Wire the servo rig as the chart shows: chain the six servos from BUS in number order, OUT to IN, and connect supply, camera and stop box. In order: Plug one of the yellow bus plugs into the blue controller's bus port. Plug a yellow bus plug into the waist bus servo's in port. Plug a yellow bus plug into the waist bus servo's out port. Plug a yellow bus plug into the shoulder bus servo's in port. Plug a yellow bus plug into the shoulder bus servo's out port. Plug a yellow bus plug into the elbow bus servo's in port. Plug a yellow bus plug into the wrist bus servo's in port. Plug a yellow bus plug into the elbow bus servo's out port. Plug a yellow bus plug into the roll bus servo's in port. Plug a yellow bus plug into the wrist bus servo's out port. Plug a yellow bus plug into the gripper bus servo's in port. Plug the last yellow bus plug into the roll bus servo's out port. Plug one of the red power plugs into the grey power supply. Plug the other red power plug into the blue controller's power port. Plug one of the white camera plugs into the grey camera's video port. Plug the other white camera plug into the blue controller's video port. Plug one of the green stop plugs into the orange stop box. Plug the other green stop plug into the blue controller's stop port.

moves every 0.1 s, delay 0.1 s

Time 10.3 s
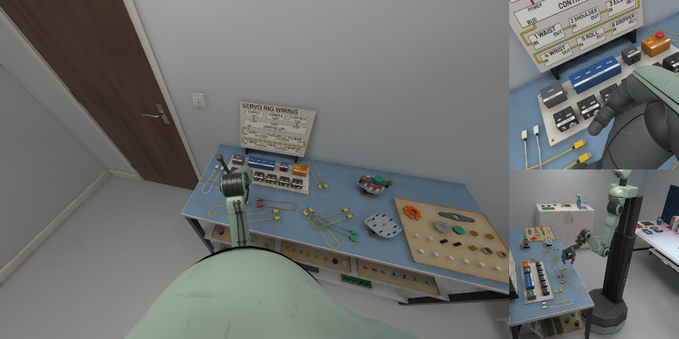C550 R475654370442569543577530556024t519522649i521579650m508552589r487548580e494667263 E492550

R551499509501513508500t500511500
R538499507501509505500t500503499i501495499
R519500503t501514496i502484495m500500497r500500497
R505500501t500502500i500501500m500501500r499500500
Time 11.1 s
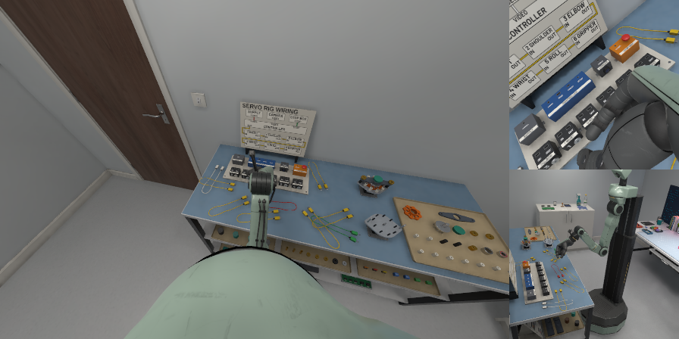C550 R496654374443562553582539543001t520540647i522568648m508553588r486548579e499667263 E492550

R500513500t499495501i498509502m500500502r500500501e500513501
R500520500t499497501e500519500
R500524500i499505501e500521498
R500526500e500522496
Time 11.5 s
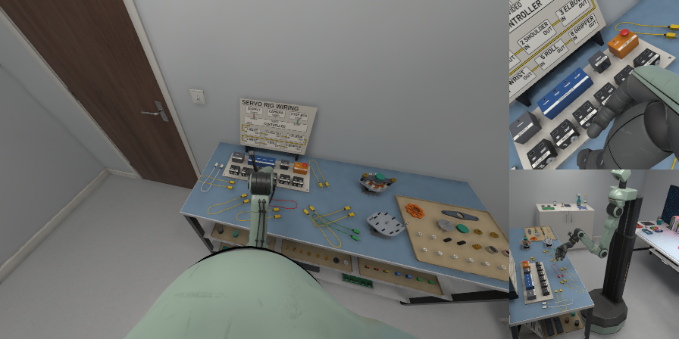C550 R496654374443562553582539543008t519537648i521575650m508553590r486548579e499665263 E492550

R500523500e500521499
R500519500e500520502
R500513500e500519505
hold
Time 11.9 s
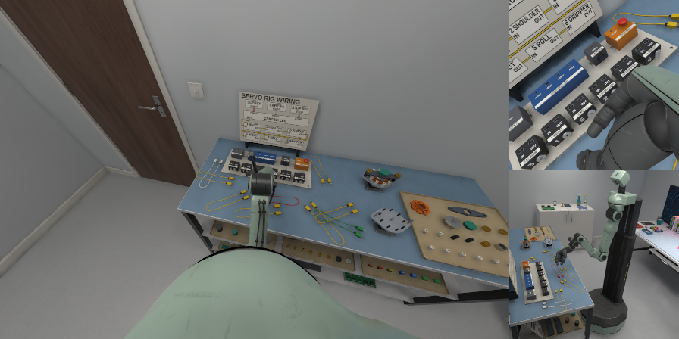C550 R496655374443562553582539543009t519536649i521576650m508553590r486548579e499666263 E492550

hold
hold
hold
hold
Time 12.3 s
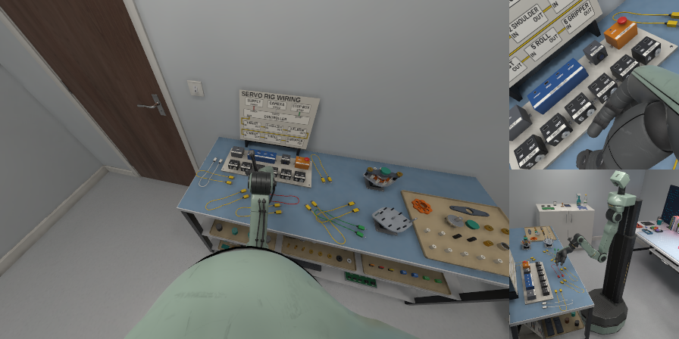C550 R496653374443562553582539543009t519536649i521576650m508553590r486548579e499667264 E492550

R514502503498501499500
R529503506496501497500
R542504509493502495500
R551505512490503493500
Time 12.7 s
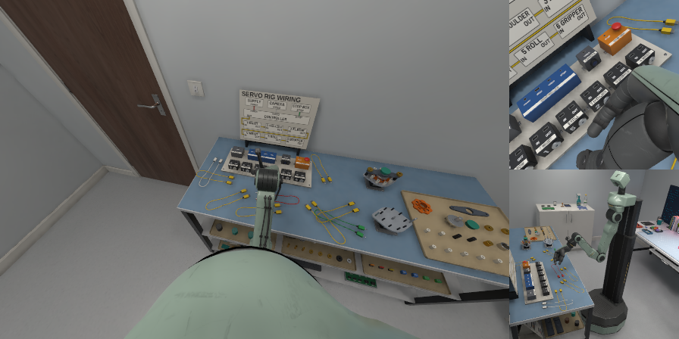C550 R504655376445566551583538540009t519536649i521576650m508553590r486548579e501666267 E492550

R555505513488503491500
R556505513487503490500
R557504514486504489500
R558504514485505488500
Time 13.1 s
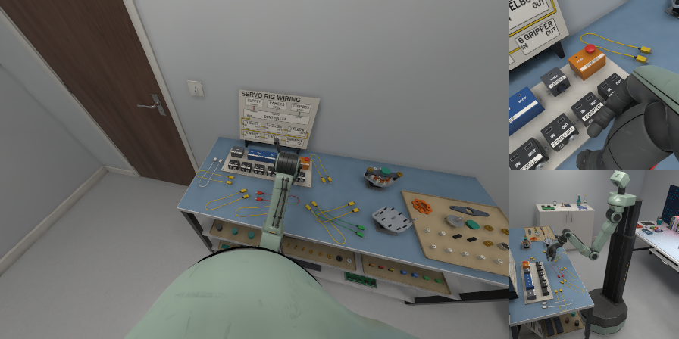C550 R529657381457581540589533530009t519536649i521576650m508553590r486548579e508661281 E492550

R557505514484505487500
R556506515483504487500
R557506515484504487500
R556505515485504487500
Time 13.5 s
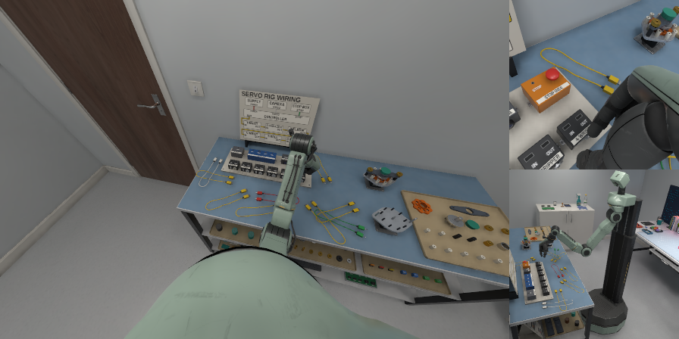C550 R556660387474594520596523517009t519536649i521576650m508553590r486548579e517651297 E492550

R554505514487504488500
R551505513488504489500
R547507512490503490500
R544509511492502491500
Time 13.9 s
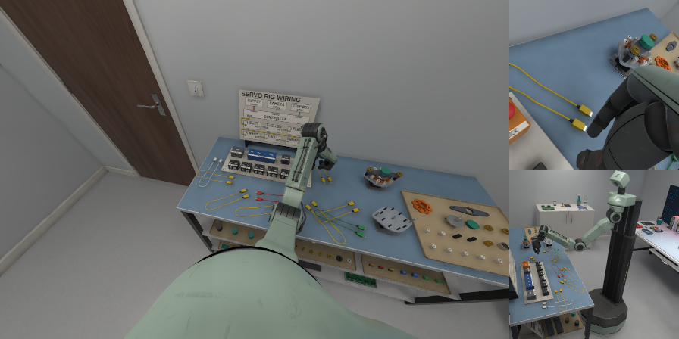C550 R580663392489599501599511509009t519536649i521576650m508553590r486548579e525638310 E492550

R537513509493502493500
R525518506495502494500
R513517503
R504509502500500498500
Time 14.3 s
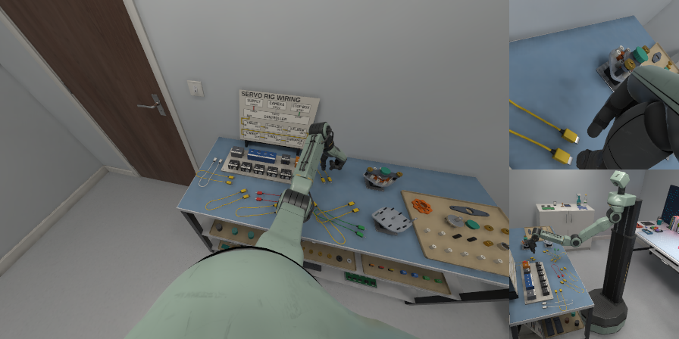C550 R594670394497599490600503505009t519536649i521576650m508553590r486548579e531628317 E492550

R500502501
hold
hold
hold
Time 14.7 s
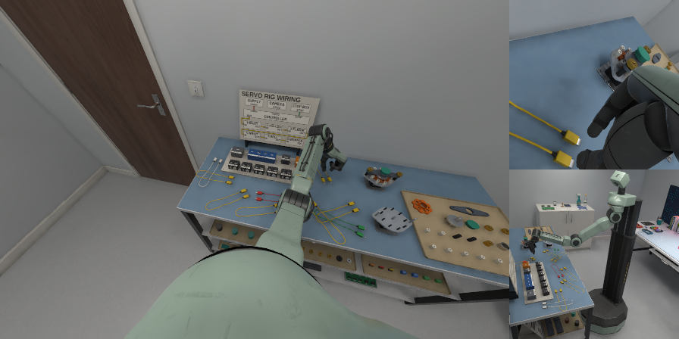C550 R595671395498600491600502505009t519536649i521576650m508553590r486548579e531628317 E492550

R499513500
R499527499
R499535498501499499500
R499535498
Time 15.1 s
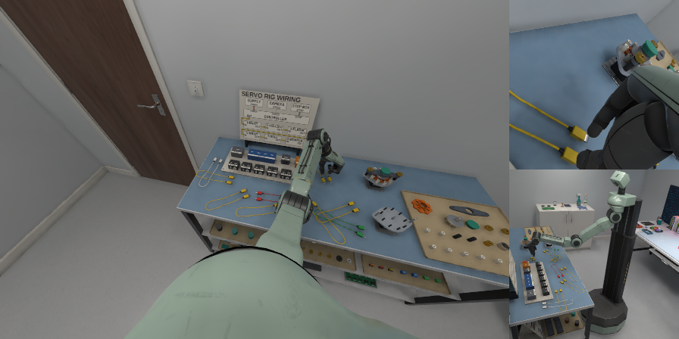C550 R595679394499600491600502506009t519536649i521576650m508553590r486548579e530629316 E492550

R499529498
R499521499
R499511500
R500503500
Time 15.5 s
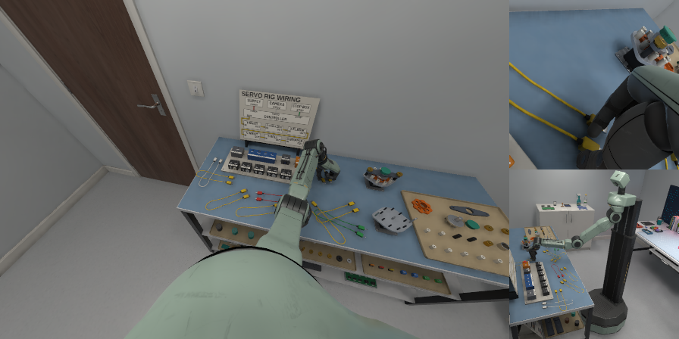C550 R595690394499600491600501506009t519536649i521576650m508553590r486548579e529632314 E492550

R500501500
hold
Rt500504500i500499501
Rt500507500i500496501
Ri500495500
Rt500506500i501493500
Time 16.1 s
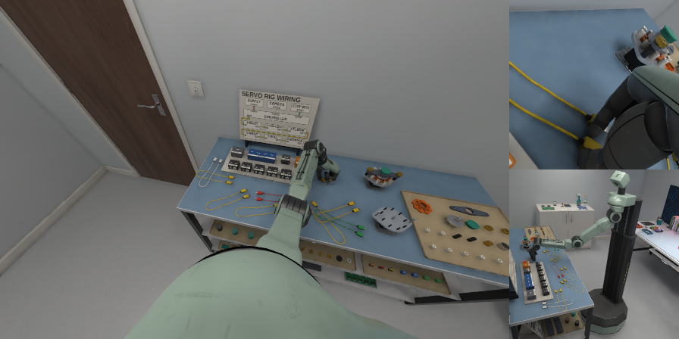C550 R595690394500600492600501506005t519539649i521575651m508553590r486548579e529632314 E492550

Rt501502499i501495499
Rt501503498i501495498m500500498r500500499
R499502500499499500500i501495498m500500497r500500497
R499501501494495499500m500500496
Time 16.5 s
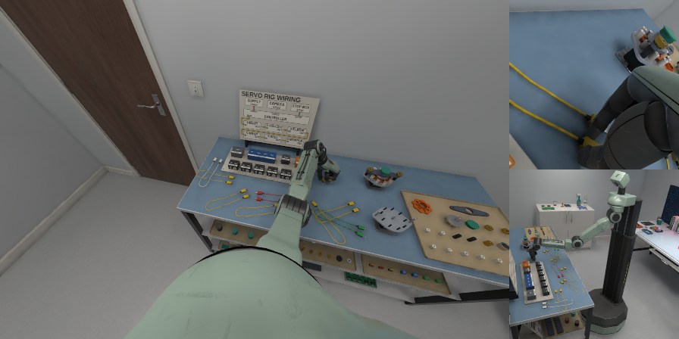C550 R595690394500600492600501506003t520541649i521572651m508553589r486548579e529632314 E492550

R498500503489489498500
R497501504484485497500
R496501504481482495500
R495502504481480493500
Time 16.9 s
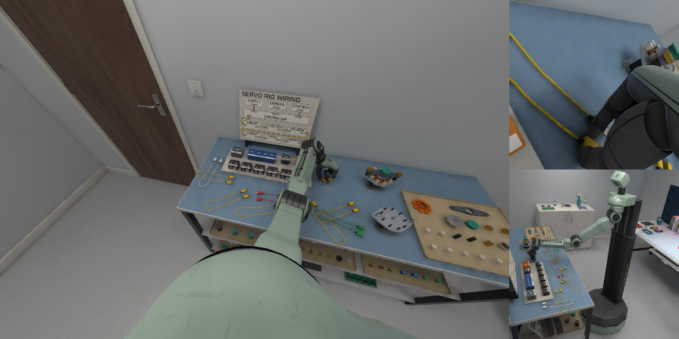C550 R595690394505597477598500521003t520541648i521572651m508553586r486548577e529628318 E492550

R495502503482480491500t500503500m500500499r500501499
R495503503483481490500
R496503502485482489500
R496503501488485491500
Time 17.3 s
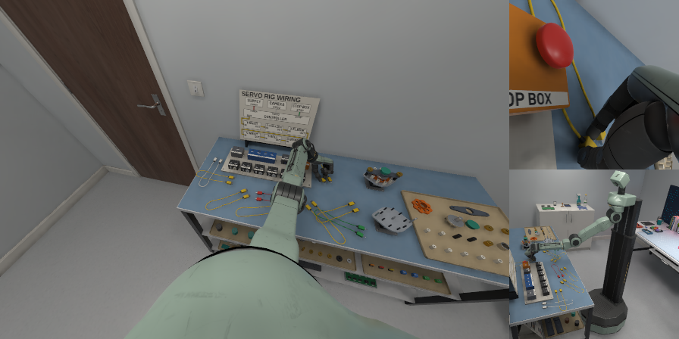C550 R594690395528585455587498549003t520540649i521572650m508553585r486549576e525624322 E492550

R497504500491489493500
R498502500496494496500
hold
R500501499500500500500
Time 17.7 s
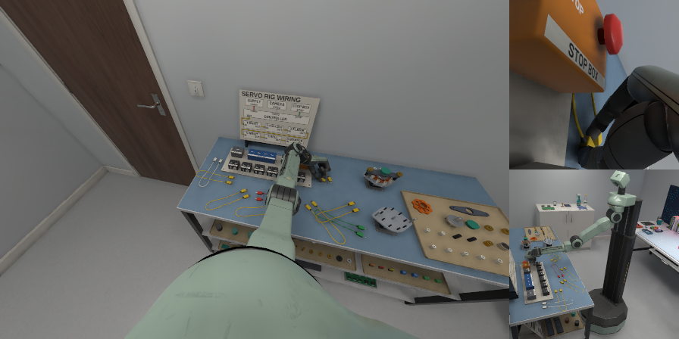C550 R593691395544574450577497564003t519540649i521572650m508553585r486549576e521627321 E492550

R501501499500500500500
hold
Rt501507498i500495499
Rt502513496i502489497m500500499r500500499
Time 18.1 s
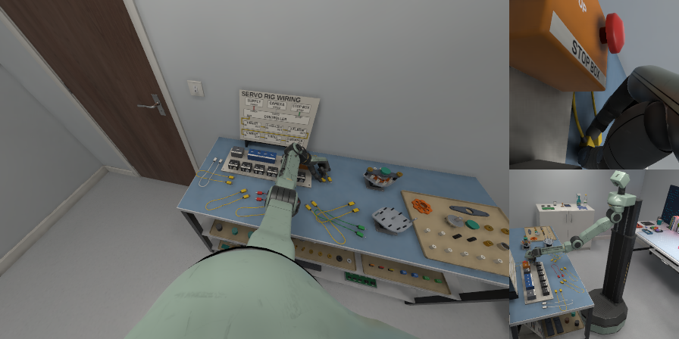C550 R593691395545574450576497564003t519540649i521572650m508553585r486549576e521628321 E492550

Rt503520494i503483494m500500497r500500497
Rt503522492i504479492m500500496
Rt503521493m500500496r500501497
R500501500m500500496r500501497
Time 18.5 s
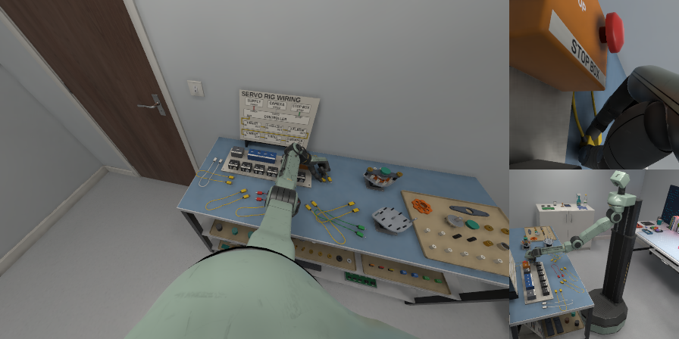C550 R593691395545574450576497564001t519542649i522571650m508553582r486549573e521628321 E492550

Rm500500496r500501497
R500499500r500501497
R499485499m500501498r500501497
R499469499502501500500
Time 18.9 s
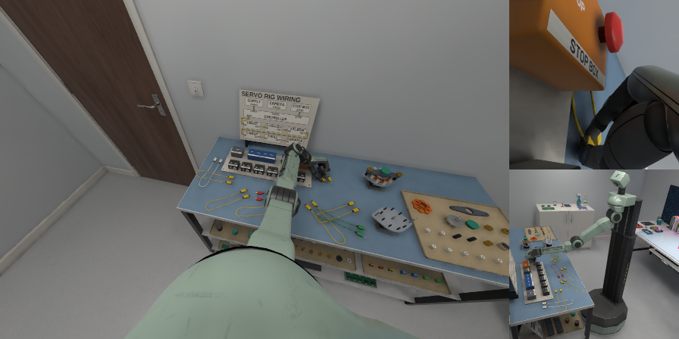C550 R593691395545574450577497564001t519542649i522571650m508553577r486551570e521628321 E492550

R499461497506503501500
R498461495510506502500
R498462494511507503500
R498460494513508503500
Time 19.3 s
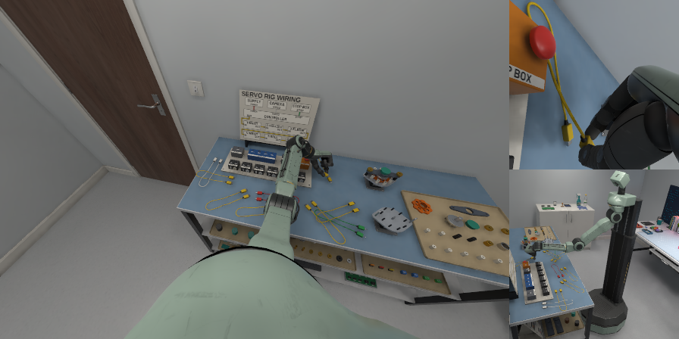C550 R592676394542579456579492560001t519542649i522571650m508554576r486551568e520634316 E492550

R496457492517509504500
R495455490520511504500
R495452488522513505500
R496447488526515506500t504521493m500500499
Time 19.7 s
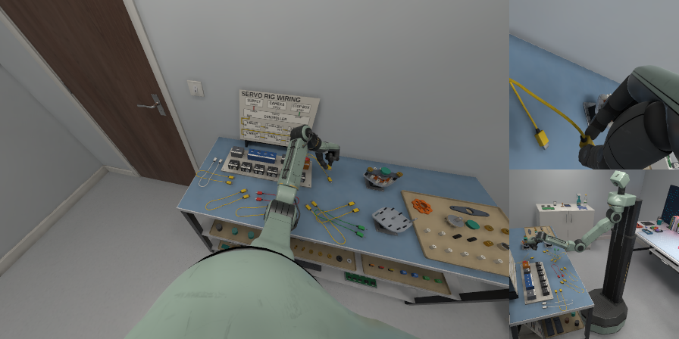C550 R590658391532591473587483546001t519542649i522571650m508554576r486551567e521638312 E492550

R496443488530516507500
R495439488534518507500
R495435487536520508500
R496434488536520508500
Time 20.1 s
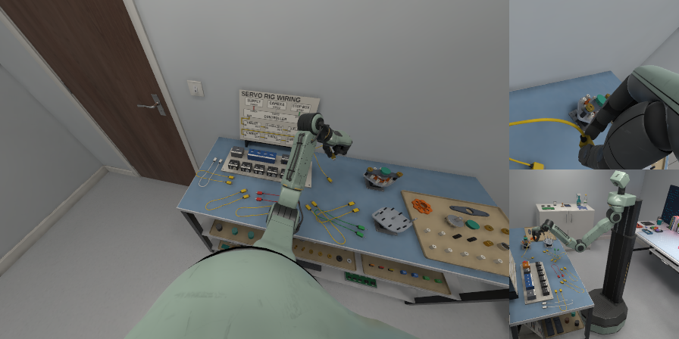C550 R587633387521597511596477515001t519542649i522571650m508554576r486551567e523639310 E492550

R496435489534519508500
R496436488532517507500
R495439482529515506500
R494451467524510501500
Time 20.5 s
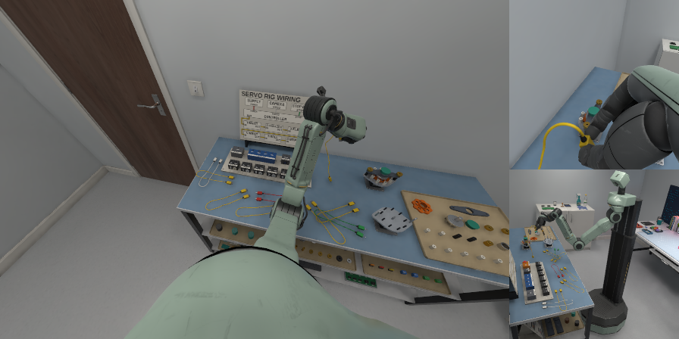C550 R585604384520582554597491478001t519542649i522571650m508554576r486551567e526635313 E492550

R491465453518506496500t505521493
R480482449512504492500
R468496452508502489500
R456502469504501491500
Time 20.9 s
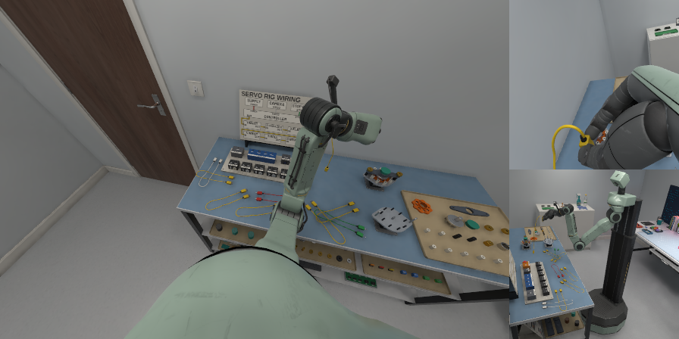C550 R580587366529562573594495467001t520542649i522571650m508554576r486551567e524639310 E492550

R447503487502501494500
R444503498501501496500
R443503504
R441503506
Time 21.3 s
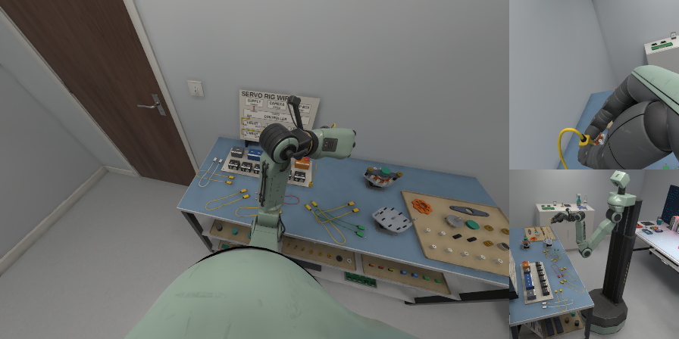C550 R559588357537555575593486465001t520542649i522571650m508554576r486551567e506648304 E492550

R440503506500500501500
R438503507500499501500
R436503507
R434503507500498502500
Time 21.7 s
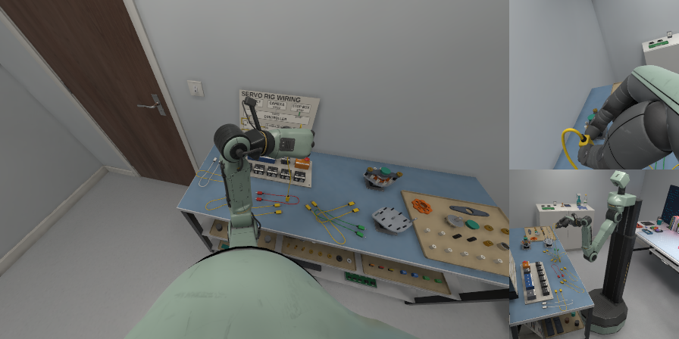C550 R532589359536555575593486465001t520542649i522571650m508554576r486551567e486649303 E492550

R432503507
R432503507501497500500
R432503507502496499500
R433505507503496499500
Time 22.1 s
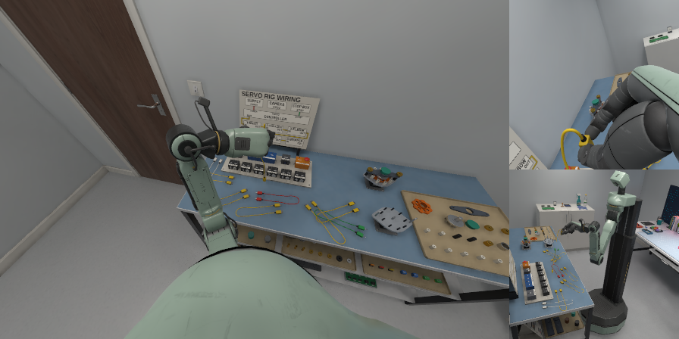C550 R503590362534554577594487467001t520542649i522571650m508554576r486551567e468647298 E492550

R437512511503495500500
R444523516503494501500
R464539523501494504500
R486552528498496507500
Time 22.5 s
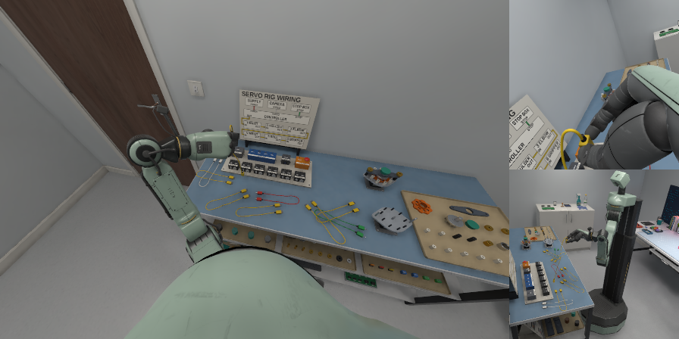C550 R476596367530550581595488473001t520542649i522571650m508554576r486551567e458648291 E492550

R505557531496498508500
R515557532495500508500
R520554534493503508500
R522550538492506508500t505521493i502480493
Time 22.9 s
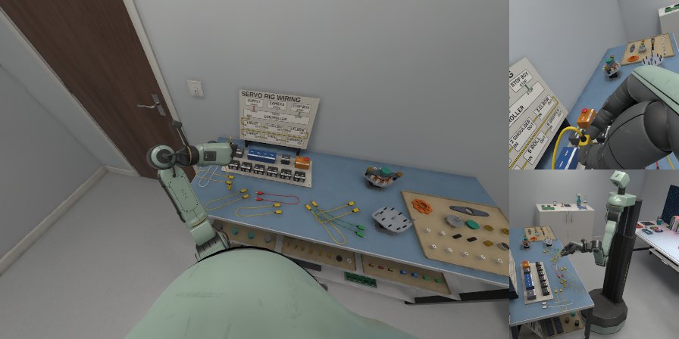C550 R475620380522557579597497475001t520542649i522571650m508554576r486551567e466653288 E492550

R526545542492507507500
R530539546493506505500
R534535548496503503500
R535532548
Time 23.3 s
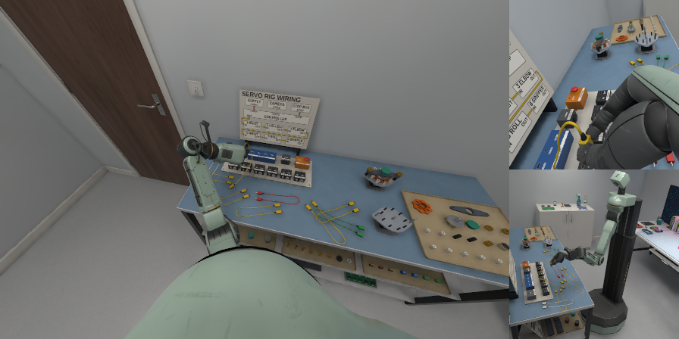C550 R486641397524567570594502466001t522543649i521572651m508554576r486551567e473649298 E492550

R535530549
R534530548
R530529543
R525528538
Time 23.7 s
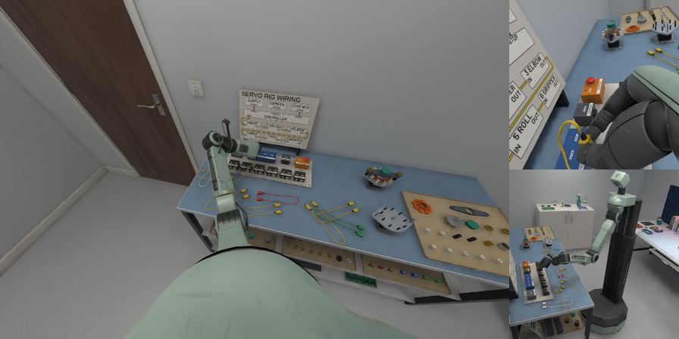C550 R501655419524568569594502465001t522543649i521572651m508554576r486551567e479643308 E492550

R517526530t502520492
R507525520
R502519511
R500509504
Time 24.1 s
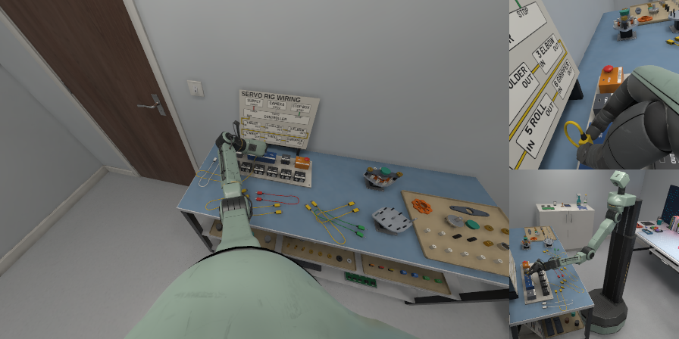C550 R509667432524568569594503465001t522543648i521572651m508554576r486551567e482636316 E492550

R500501501
hold
hold
Rt501520493i504479492
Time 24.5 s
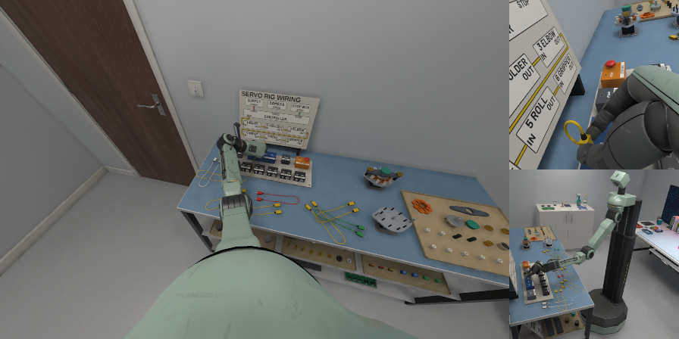C550 R509669433524568569594503465001t522543648i521572651m508554576r486551567e482635317 E492550

hold
hold
hold
hold
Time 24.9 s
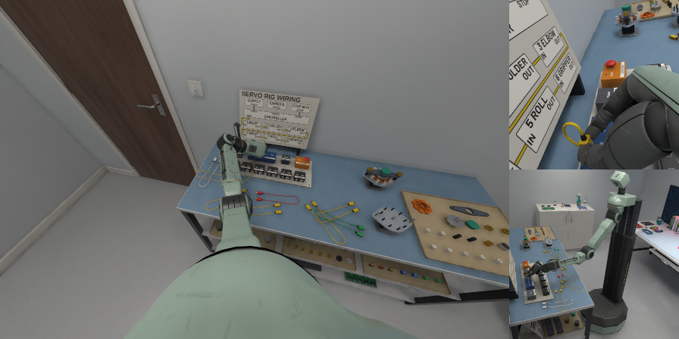C550 R509669433523568569594503465001t521543648i522572651m508554576r486551567e482635317 E492550

hold
hold
hold
hold
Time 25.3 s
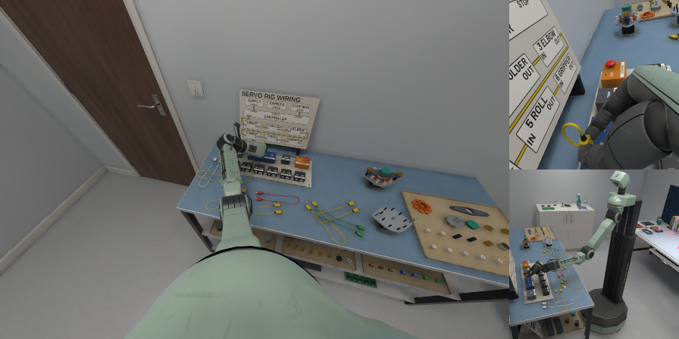C550 R509669433523568569594503465001t521543648i522572651m508554576r486551567e482635317 E492550

hold
R497504503503498505500
R495508505507496510500
R495509504507496510500
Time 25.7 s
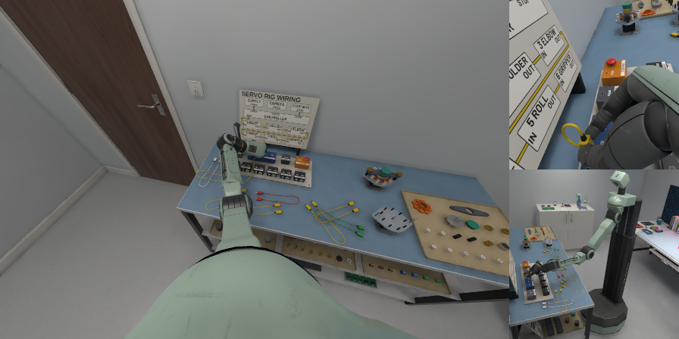C550 R509669434522568570594504466001t521543648i522572651m508554576r486551567e483636317 E492550

R496509503506497508500
R498507502
R500506500t502519494i502480493
R501504500
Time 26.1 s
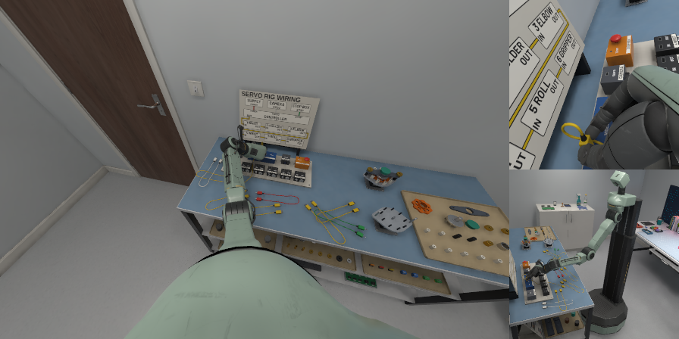C550 R506673436510563577594520471001t521543648i522572651m508554576r486551567e485639313 E492550

R503502499
R504500499
R503500499
R498501500498500494500
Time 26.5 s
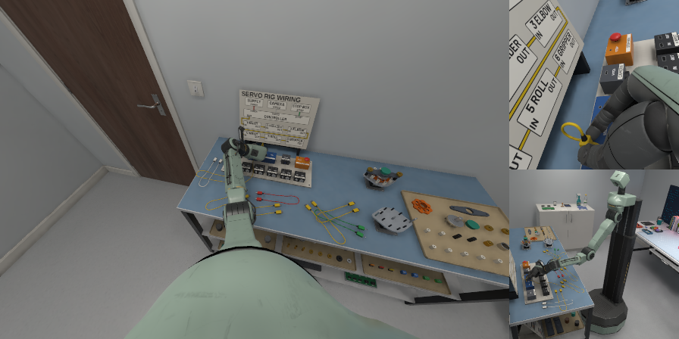C550 R507674436510563577594520472001t520543649i521572651m508554575r486551567e485640313 E492550

R494502501497500488500
R492504502497500486500
R492505502497500487500
R495504501498500492500
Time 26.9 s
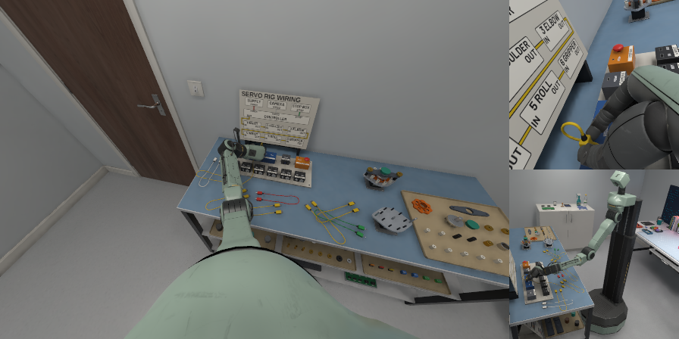C550 R506675436519563575596505471001t521543649i521572651m508554575r486551567e482637315 E492550

hold
hold
R499506501498500500500t502523491i504477491
R498509502497500499500t503531487i506469486
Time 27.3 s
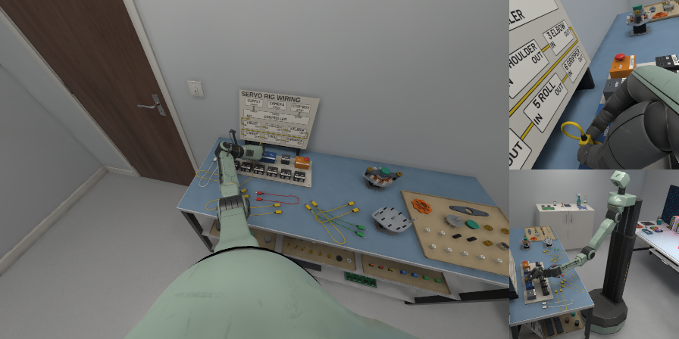C550 R505675436524563574596498471001t521543649i521572651m508554575r486551567e480635317 E492550

R498512502497500500500t503532486i506468485
R499514501i506467485
R499513501
hold
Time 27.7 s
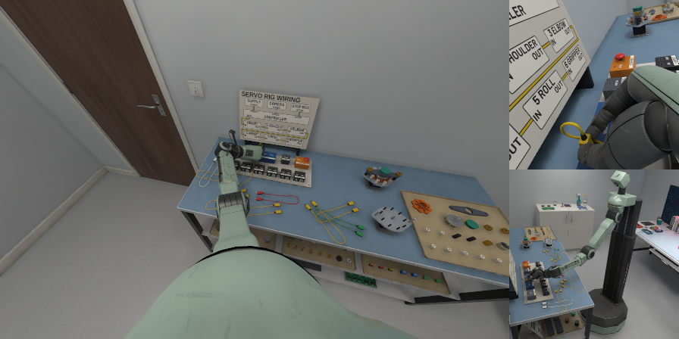C550 R505677437524564572596496471000t521544648i522572651m508554575r486551567e480633319 E492550

hold
R500504501499500500500t501516495i502483494
R500501500t499500500i500499500
R500500499500500500500t500499500i500501500
R499499498
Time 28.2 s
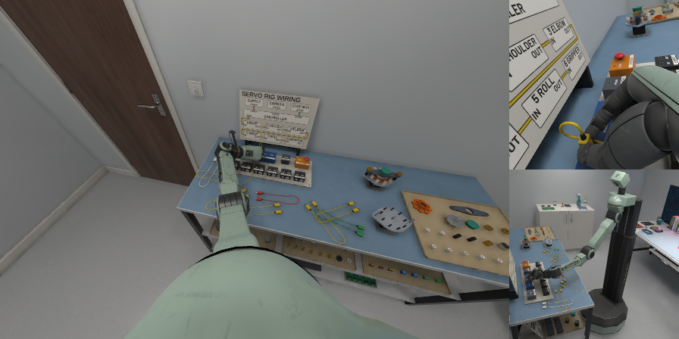C550 R505677436525565572596496471001t521543649i523573651m508554575r486551567e480633318 E492550

R498497495t500500499i500500499
R497493492t500500499i500500499
R496483488t500497500i500502500
R495476484500499500500i499502500m500499503r500499503
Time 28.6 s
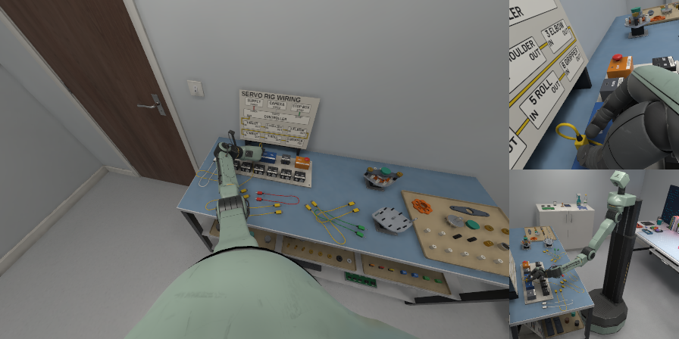C550 R504675434525564572596496471003t522542648i523574650m508554575r486551567e480636315 E492550

R496480484499493499500t499497501i499501500m500498508r500499506
R498487486498487498500m500499510r500499506
R499490487498484497500t498499500i499499500m500498506r500499507
R499489488498483497500m500499504r500499506
